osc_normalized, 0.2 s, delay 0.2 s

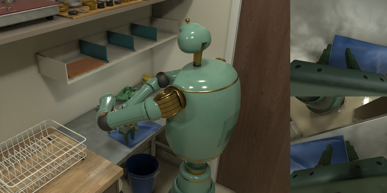R 352 150 907, -1 -7 -100, 5 100 -8, 38. L 504 139 907, -1 -7 -100, -5 -100 7, 38. Base. Camera -548 1148 1919, 54 -69 -48, -79 -61 -1

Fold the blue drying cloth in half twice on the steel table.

[0.002, 0.001, -0.015, 0.000, 0.000, 0.000, 0.32, 0.004, 0.000, -0.010, 0.000, 0.000, 0.000, 0.31, 0.000, 0.000, 0.000]
